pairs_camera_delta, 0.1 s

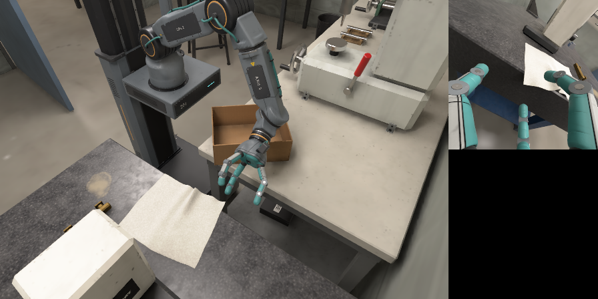R 26 108 790, -47 84 -28, -86 -36 36, 96, tips 0 -72 147, 42 24 147, -41 24 147. Camera 771, -3 -68 -73

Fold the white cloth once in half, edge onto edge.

grip=-4 thumb thumb_x=+0 thumb_y=+0 thumb_z=+0 index index_x=-2 index_y=-1 index_z=-1 middle middle_x=+2 middle_y=-1 middle_z=-1
